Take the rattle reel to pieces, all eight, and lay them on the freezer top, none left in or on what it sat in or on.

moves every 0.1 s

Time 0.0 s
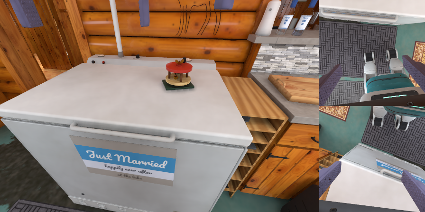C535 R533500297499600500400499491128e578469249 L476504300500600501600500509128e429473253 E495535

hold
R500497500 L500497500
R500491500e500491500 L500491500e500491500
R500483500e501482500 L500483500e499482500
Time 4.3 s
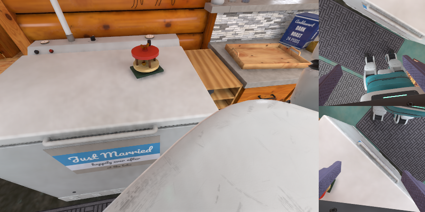C547 R479496304500600499430499429128e545464297 L434500269500600500570500571128e429468203 E455547

B517501559
L501500500 B514501550
L501500500 B511500539
B507500526
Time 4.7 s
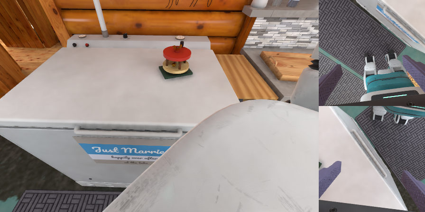C547 R479496304500600499430499429128e545464297 L434500269500600500570500571128e429468203 E455547

R502500500 B503500512
L502499501
R502499500
hold
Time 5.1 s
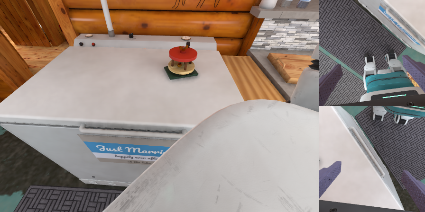C547 R480496304500600499430499429128e545464297 L434500270499600500570500571128e429468204 E455547

hold
hold
hold
hold
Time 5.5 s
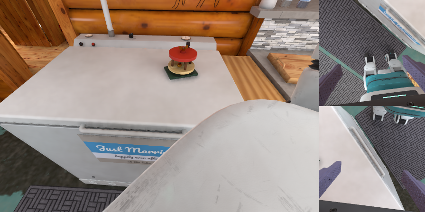C547 R480495305500600499430499429128e545464297 L434500270499600500570500571128e429468204 E455547

R506505514500521500460e506504509
R513510528500542500460e512509519
R516516536500551500460e515514528
R516520537500553500500e516518532
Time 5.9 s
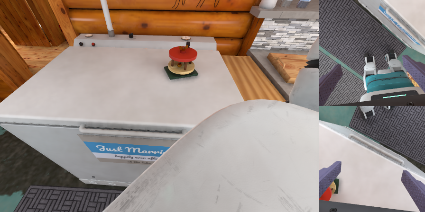C547 R485501317499600500402499482118e549468305 L434500270499600500570500571128e429468204 E455547

R516522536500554500500e516520530
R517522536500554500460e516520526
R517522536500554500460e515520523
R516522535500554500460e515517517
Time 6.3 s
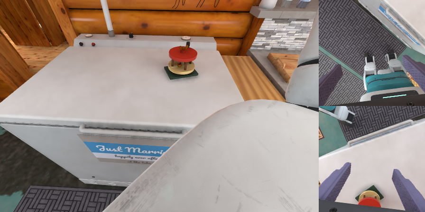C547 R492510333499600500420499559084e556476317 L434500270499600500570500571128e429468204 E455547

R516523534500553500460e514516515
R516523534500553500471e513518516
R515524535500554500500e511518515
R515524536500554499500e510517513
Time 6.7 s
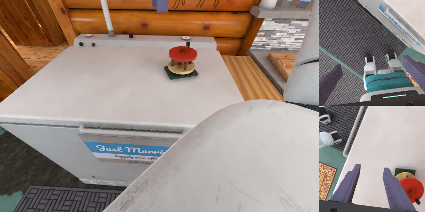C547 R499521348499600500488500599045e562484323 L434500270499600500570500571128e429468204 E455547

R516524535500554499500e510518513
R516524534501554500500e510518511
R516524534501554500500e509518510
R516523535500554500500e506516510
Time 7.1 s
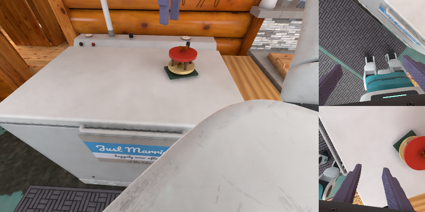C547 R506531363500600500564500577044e566492329 L434500270499600500570500571128e429468204 E455547

R516523535500553500500
R516524535501553499500e503514508
R516523535501554499500e500513508
R514522535501554500500
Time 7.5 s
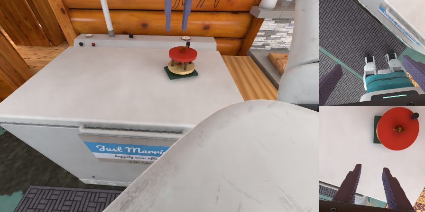C547 R513542378501600500600500506044e567498332 L434500270499600500570500571128e429468204 E455547

R515522535501554500500e497512508
R516523535500554500500e494513509
R516523535500553500500e492513509
R515523534501553499500e490513509
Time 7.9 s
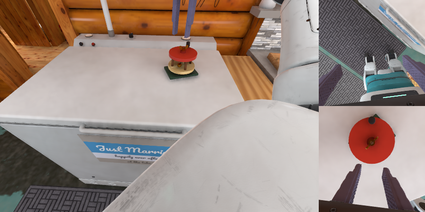C547 R519552394500600499573499431044e564503336 L434500270499600500570500571128e429468204 E455547

R514522532501551499500
R513520529501546499500
R508513518501528500500e493510506
R503505506501510500500
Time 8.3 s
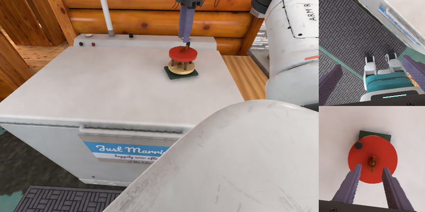C547 R524559403500600499527499404044e559508339 L434500270499600500570500571128e429468204 E455547

hold
hold
hold
hold
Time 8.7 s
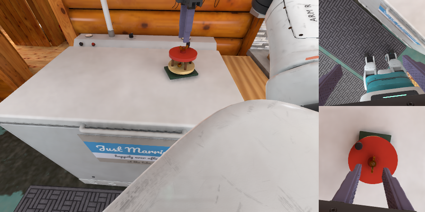C547 R524559403500600500526499403044e559508340 L434500270499600500570500571128e429468204 E455547

R502513499
R504526499
R504527500
R501519501
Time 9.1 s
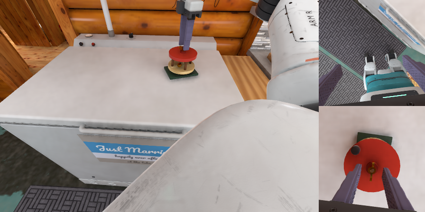C547 R525568403501600499526499403044e563512340 L434500270499600500570500571128e429468204 E455547

R499509501
hold
R500500500
hold
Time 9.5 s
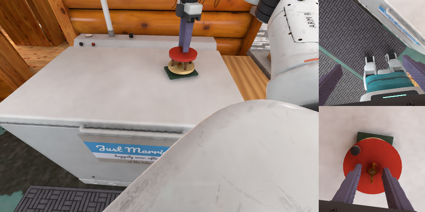C547 R525569403500600500526499403044e564513340 L434500270499600500570500571128e429468204 E455547

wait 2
R500500500500500500460
R500500500500500500460
R500500500500500500460
hold
R500500500500500500460
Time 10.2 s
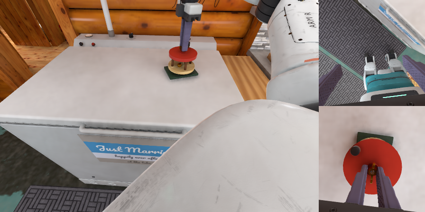C547 R525569403501600499526499403016e564513340 L434500270499600500570500571128e429468204 E455547

hold
hold
hold
R500500501500487500500
R500500501500465500500
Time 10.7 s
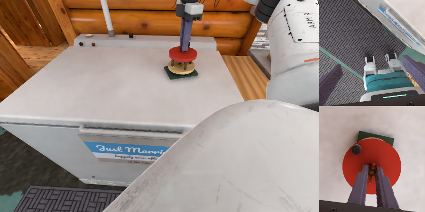C547 R525569403501600499540499408016e564513340 L434500270499600500570500571128e429468204 E455547

R500500501500450500500
R500500500500445500500
R499500500501444501500
R499500500500444501500e501499499
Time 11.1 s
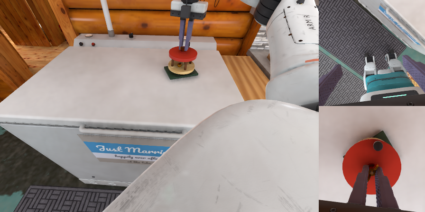C547 R525569403501600500594499467015e564514341 L434500270499600500570500571128e429468204 E455547

R499500500500444500500
R499500500500444500500
R499500500500457501500
R499500500500479501500
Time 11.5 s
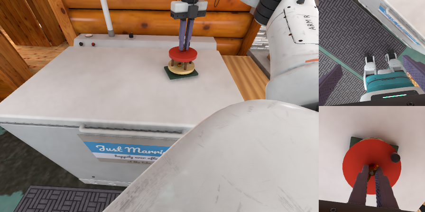C547 R525569403501600501594499535015e564514341 L434500270499600500570500571128e429468204 E455547

hold
hold
R499500500500500500529
hold
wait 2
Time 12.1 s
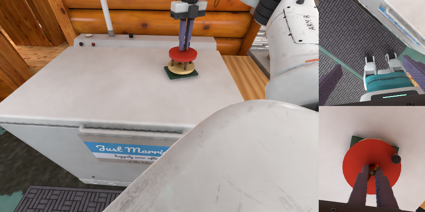C547 R525569403501600501593499537015e564514341 L434500270499600500570500571128e429468204 E455547

hold
hold
R499500502
R492499511
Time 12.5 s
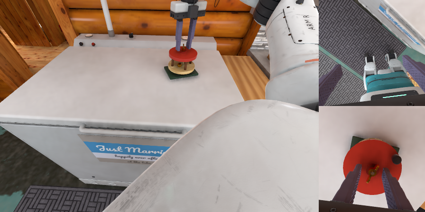C547 R525569404501600500593499536044e563514341 L434500270499600500570500571128e429468204 E455547

R482498518
R471499506
R468500488
R485499471
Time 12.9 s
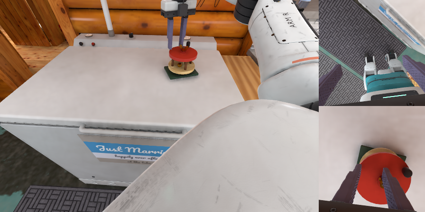C547 R514569405501600500593499536044e553513342 L434500270499600500570500571128e429468204 E455547

R506499462
R519499471e543502490
R522499486
R522500503
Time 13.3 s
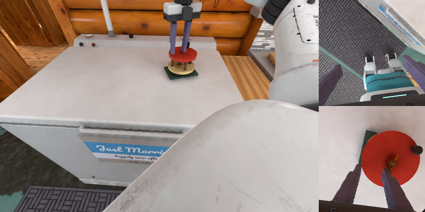C547 R518569395500600502593499537044e569514339 L434500270499600500570500571128e429468204 E455547

R522501514
R511501524
R495500533
R482500532
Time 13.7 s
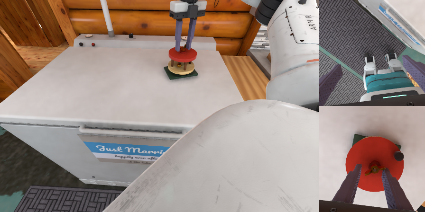C547 R523569404500600500593500536044e561514341 L434500270499600500570500571128e429468204 E455547

R471500512
R469499489501500500500
R486499470
R505499462
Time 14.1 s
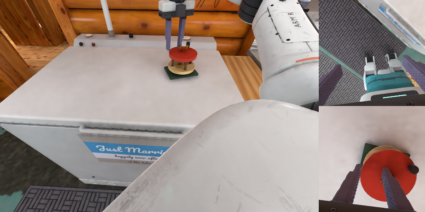C547 R514569402501600501593499536044e558513342 L434500270499600500570500571128e429468204 E455547

R517500472
R521500488e525502493
R523500505
R521501515
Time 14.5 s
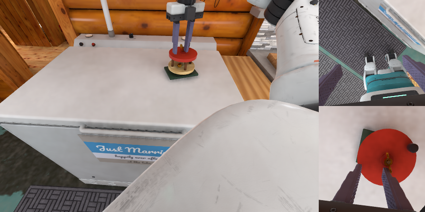C547 R522569396500600501593500536043e570514339 L434500270500600500570500571128e429468204 E455547

R509501525
R493500533
R479499530
R468499510
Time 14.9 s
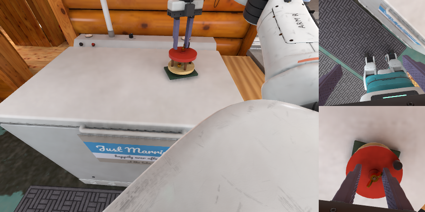C547 R521569407500600499593500536044e555514342 L434500270499600500570500571128e429468204 E455547

R469499488
R488498470
R508498462
R518499472
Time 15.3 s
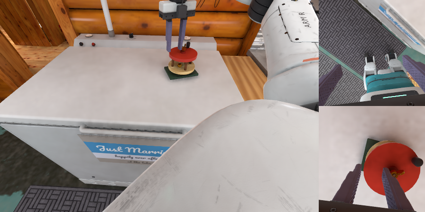C547 R515568397501600501593499536044e563513340 L434500270500600500570500571128e429468204 E455547

R521500489
R522501505
R522500515
R510501526
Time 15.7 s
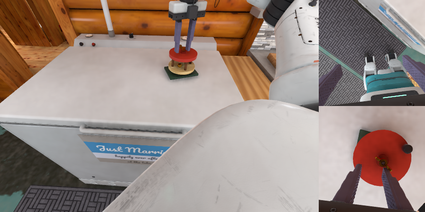C547 R524568398500600501593500536044e569515339 L434500270500600500570500571128e429468204 E455547

R493501534
R478501529
R467501508
R470499486e496493498
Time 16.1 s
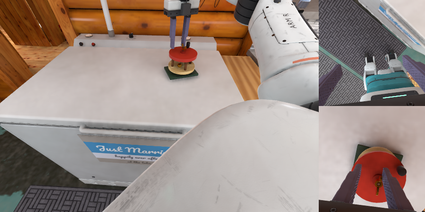C547 R517569407501600499593499536044e552514342 L434500270499600500570500571128e429468204 E455547

R489498470
R509499462
R518499472
R520499489
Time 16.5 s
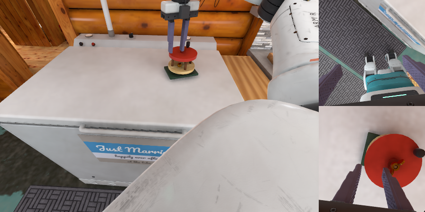C547 R517568395500600501593499536044e567513339 L434499270500600500570500571128e429468204 E455547

R522500505
R521500516
R509500526
R492501534
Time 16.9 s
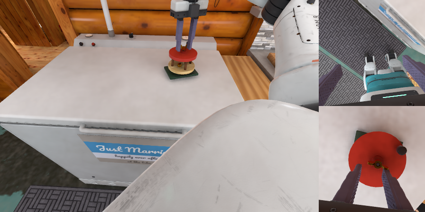C547 R524567400500600500593500536044e566514340 L434499270499600500570500571128e429468204 E455547

R488503528
R503503504
R515502488
R512501489
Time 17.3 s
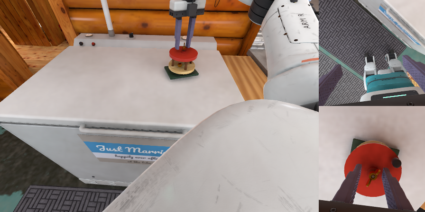C547 R525568404501600500593499536044e563514341 L434500270500600500570500571128e429468204 E455547

hold
R498500500
hold
R501500500500500500460
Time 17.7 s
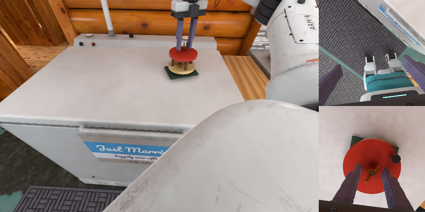C547 R525569403501600500593499536044e564514340 L434500270500600500570500571128e429468204 E455547

R500500500500500500460
R500500500500500500460
R500500500500500500460
R500500500
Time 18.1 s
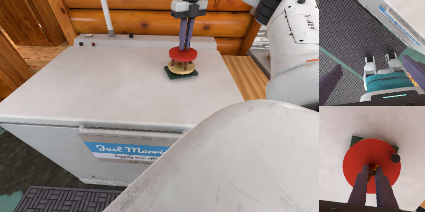C547 R525569403501600500593499536015e564514340 L434500270499600500570500571128e429468204 E455547

hold
R500498500
R500491501
R499488501
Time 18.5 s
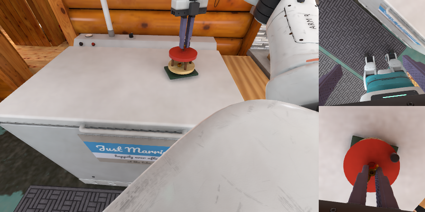C547 R525566404500600500593500536015e564514340 L434500270499600500570500571128e429468204 E455547

R499492501
hold
hold
hold
R515496504
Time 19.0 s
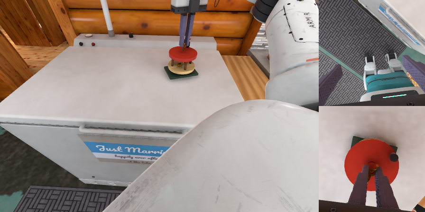C547 R525565404501600501593499536015e562513340 L434500270499600500570500571128e429468204 E455547

R530494508
R540500511
R544509511
R544520512
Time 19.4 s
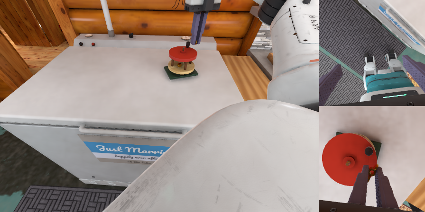C547 R541565408500600500593500536015e567515340 L434500270499600500570500571128e429468204 E455547

R540528512
R534535511
R529540510
R522543508
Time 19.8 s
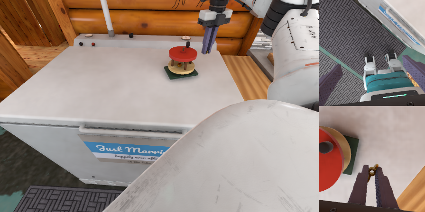C547 R556580413500600500593500536015e571521340 L434500270499600500570500571128e429468204 E455547

R515543506
R509537503
R504529501
R501519500
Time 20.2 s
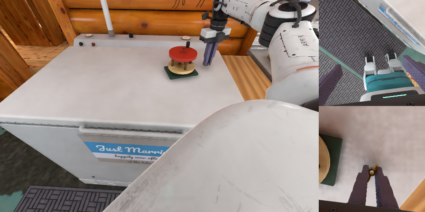C547 R561596414501600500593499536015e573528340 L434500270499600500570500571128e429468204 E455547

R501512500
R500506500
hold
hold
hold
